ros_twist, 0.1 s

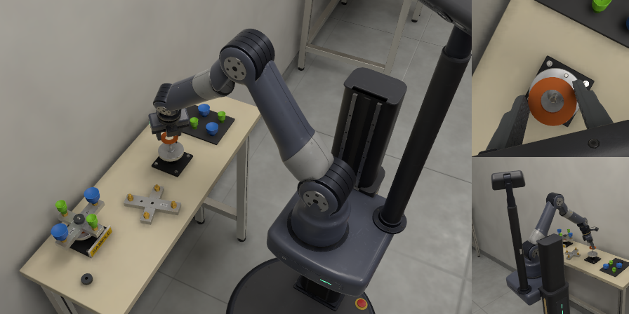R 16 -538 977, -22 -29 -93, -78 62 -1, 52. Base. Camera 801 222 2062, -56 -37 -74, -55 84 0

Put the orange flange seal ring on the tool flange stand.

twist: {linear: {x: 0.014, y: -0.003, z: -0.061}, angular: {x: 0.00, y: 0.00, z: 0.00}}
gripper: {position: 0.046}
cmd_vel: {linear: {x: 0.000, y: 0.000}, angular: {z: 0.00}}
